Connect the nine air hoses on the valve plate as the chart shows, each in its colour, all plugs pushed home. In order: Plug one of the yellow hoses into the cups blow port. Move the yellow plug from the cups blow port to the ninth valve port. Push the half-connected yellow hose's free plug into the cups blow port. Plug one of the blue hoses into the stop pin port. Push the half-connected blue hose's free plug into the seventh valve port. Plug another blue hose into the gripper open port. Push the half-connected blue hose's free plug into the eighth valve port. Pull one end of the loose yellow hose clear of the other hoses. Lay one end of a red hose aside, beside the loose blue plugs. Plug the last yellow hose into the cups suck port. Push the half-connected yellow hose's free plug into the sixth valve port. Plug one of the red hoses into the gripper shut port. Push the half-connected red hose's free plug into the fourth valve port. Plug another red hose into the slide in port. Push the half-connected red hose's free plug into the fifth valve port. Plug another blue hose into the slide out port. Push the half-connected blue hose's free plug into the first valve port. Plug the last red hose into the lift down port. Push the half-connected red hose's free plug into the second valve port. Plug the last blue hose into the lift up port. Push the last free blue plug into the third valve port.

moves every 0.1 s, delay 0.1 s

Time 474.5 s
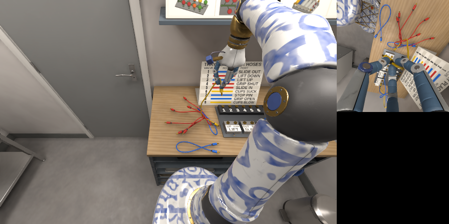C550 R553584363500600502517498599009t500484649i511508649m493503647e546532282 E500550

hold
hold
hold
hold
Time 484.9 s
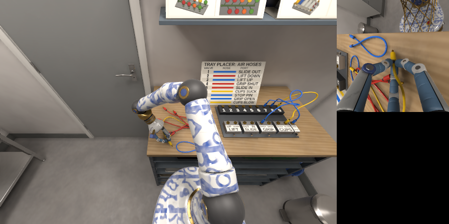C550 R498673346558577473430564531004t500491648i508508647m494507647e519574335 E500550

R515503502499482497500
R516503502499482496500i498493499m499496499
R516502502499483496500i499491499m499495498
R513502502499486497500i500491500m500496499
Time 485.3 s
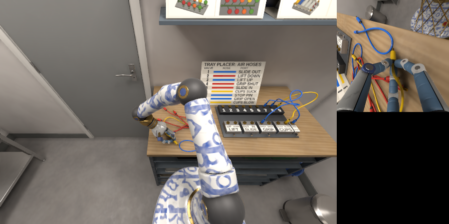C550 R506674347567573488428568511005t500489649i508507647m492505647e519572333 E500550

R509502501500490497500i499490499m501498499
R505502500500494498500i497490497m502500499
Ri494491495m502500499
R501500500i497502498
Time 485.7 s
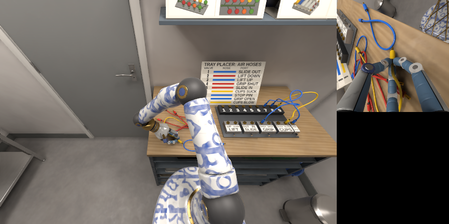C550 R509675347571571496429571501006t500488649i510503649m491504647e518571333 E500550

Ri496504498
Ri494506498
Ri492504497
Rt500500498i500498499m500500499
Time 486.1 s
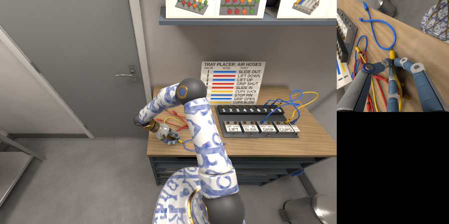C550 R509675347571571496429571501006t500490649i508508648m491505647e518571333 E500550

Rt500493497i507499498m494503499
Rt500486496i514503498m488507499
Rt500483497i518505498m483510499
Rt500490500i511505500m489507500
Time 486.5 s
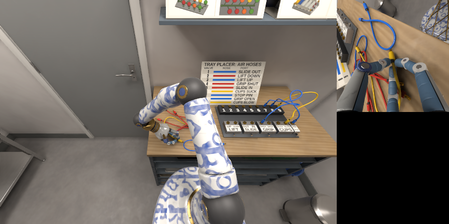C550 R509675347570571496429571501020t500481645i515509645m485509646e518571333 E500550

Rt500497502i505503501m495503501
Ri499501502m498502502
hold
hold
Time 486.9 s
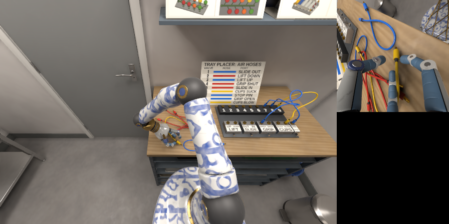C550 R509675347570571497429570501035t500474647i523513647m478512646e518571333 E500550

Rm499502501
hold
hold
Rm499503501
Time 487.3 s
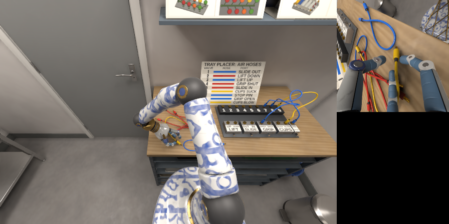C550 R509675347570571497429570501034t500475647i522513647m478512647e518571333 E500550

hold
hold
R502478501503507508500t500502500i498499500m502501500e522479492
R503459502506515516500t500505498i494496497m506497497
